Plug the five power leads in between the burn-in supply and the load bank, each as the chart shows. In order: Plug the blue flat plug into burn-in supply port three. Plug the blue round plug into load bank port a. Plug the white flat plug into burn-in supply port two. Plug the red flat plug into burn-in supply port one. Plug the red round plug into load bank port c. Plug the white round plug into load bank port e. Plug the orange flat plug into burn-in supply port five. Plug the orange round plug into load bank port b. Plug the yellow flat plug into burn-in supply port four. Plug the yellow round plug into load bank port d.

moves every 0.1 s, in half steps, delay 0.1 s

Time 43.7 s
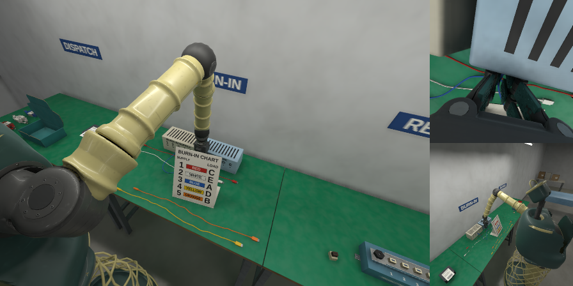C541 R490723461500600500591500459011e489556411

R493500497
hold
hold
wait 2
R496500498498498501515
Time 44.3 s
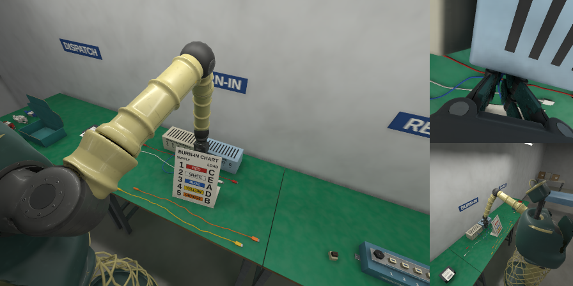C541 R490723461501600501591500459011e489556411

R496500498498498501512
hold
hold
hold
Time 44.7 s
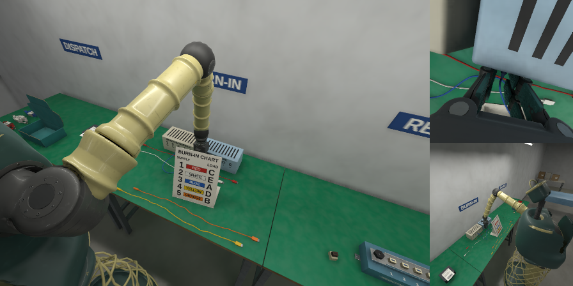C541 R490723461500600500592500460023e489556411

hold
hold
R498484494
R499468488500504500500
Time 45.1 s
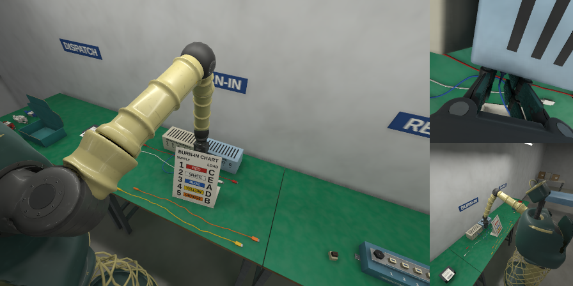C541 R490722460500600500592500460023e489555410

R506462479500512500500
R510468472500520500500
R516482473500526500500
R521496477500532500500
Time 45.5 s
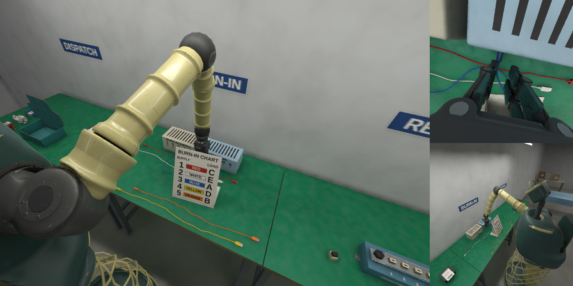C541 R492716455500600501585500448023e489548407

R521502481500534500500
R519502482500536500500
R521500484500536500500
R519500485500534500500
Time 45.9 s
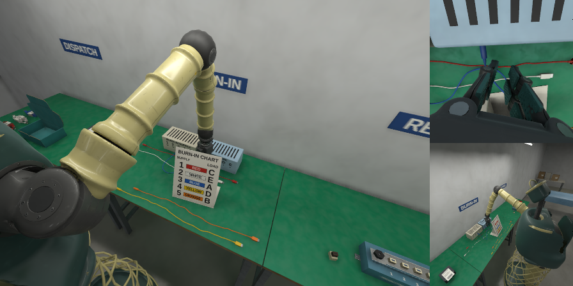C541 R497717451500600501568500427023e489547407

R522500486500534500500
R522500486500536500500
R522500486500536500500
R522500486500534500500e508500494
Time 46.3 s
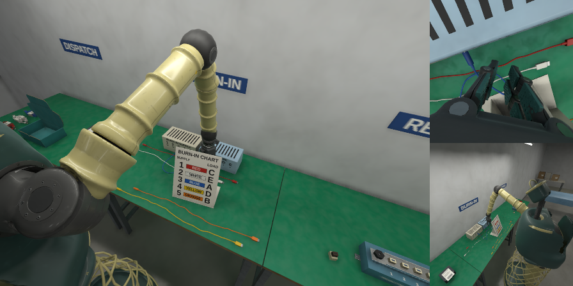C541 R502717448500600501547501412023e490546406

R519502485500536500500e509504496
R521502484500536500500
R521502484500536500500
R519502482500534500500
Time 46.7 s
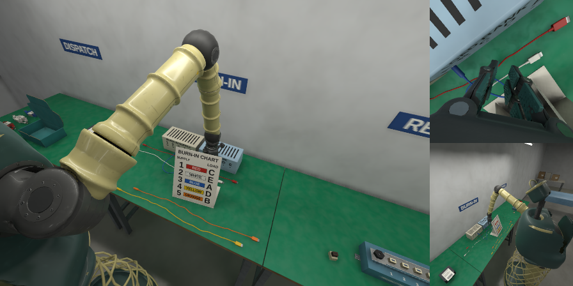C541 R506717445500600501521501402023e492546405

R518508481500534500500
R520512480500534500500
R520516480499534498500
R520518480500536500500
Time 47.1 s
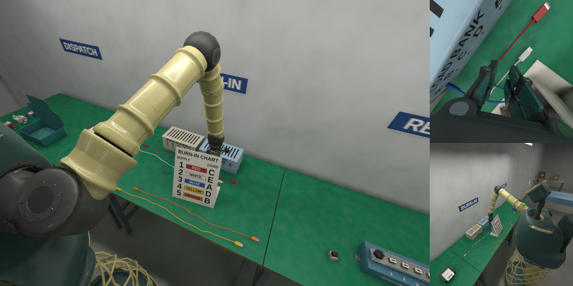C541 R511720440500600501495501400023e493548405

R520518480500536500500
R521518477500534500500
R517516479500530500500
R515516483500524500500
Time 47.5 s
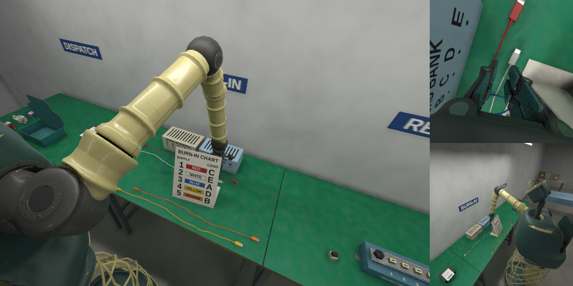C541 R515724436500600500470500405023e495551405

R511512488500518500500
R508508490500514500500
R503502493
hold
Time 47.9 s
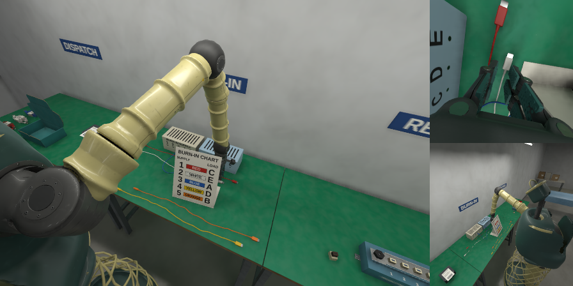C541 R517726434500600500460500408023e497553405

hold
hold
R494514494
R491528489499498498500
R493530490
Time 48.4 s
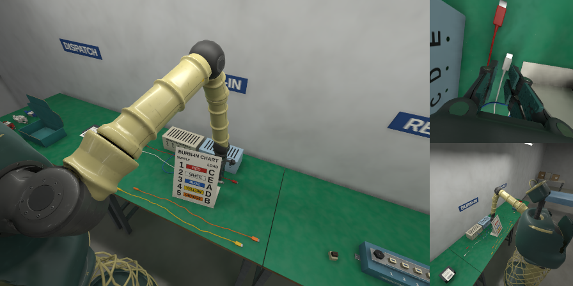C541 R516728433500600500460500408023e496555406

R496522498
hold
R499502498
hold
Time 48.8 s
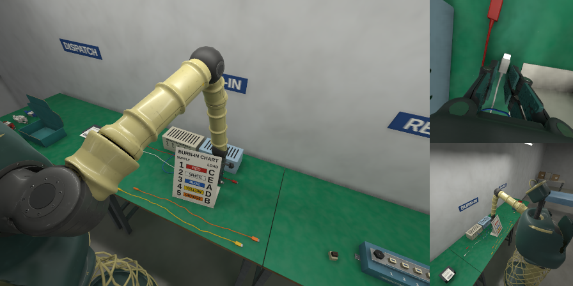C541 R516732432501600500461500408023e497558407

hold
R500500500
R498504501
R498508501
R498508501
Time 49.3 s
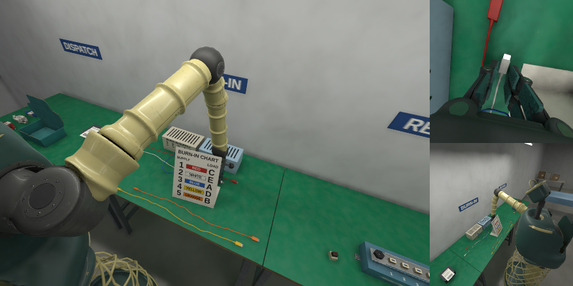C541 R516733432501600500461500408023e497559407

R498504501
R498504501
R498504501
R500504500
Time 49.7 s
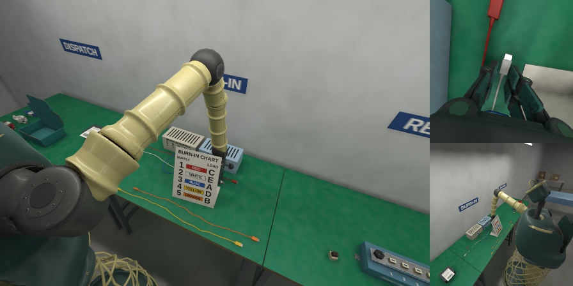C541 R516734433501600500461500408023e497560408

R499500498
hold
hold
hold
hold
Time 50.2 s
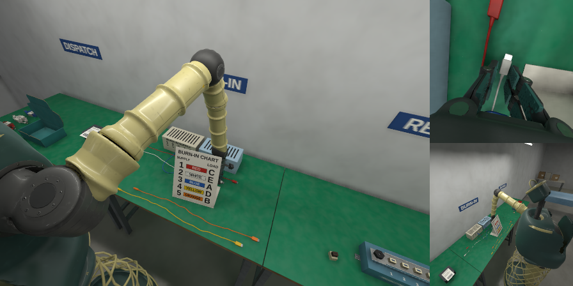C541 R516734432501600500461500408023e497560408

hold
R499498498500500500477
R499496498
R500496500
hold
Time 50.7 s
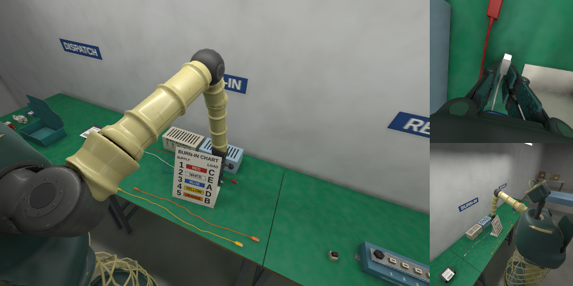C541 R516734432500600500461500408015e497560407

hold
hold
R506486501
R511470502
R520454501498502501500
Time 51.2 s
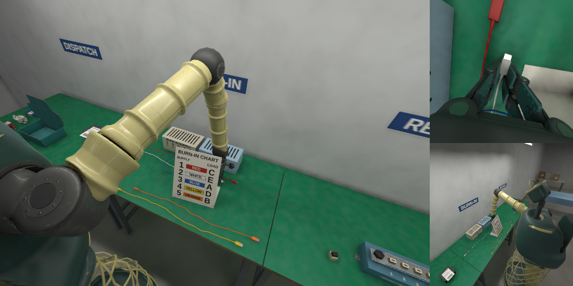C541 R517731433500600500461500408015e497557406

R529446497
R544450487
R560460475
R569468466
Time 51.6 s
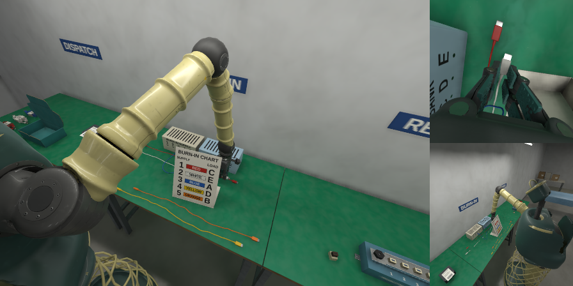C541 R526721430500600499460499408015e502549400

R573472466
R575476465
R574478467
R576480462
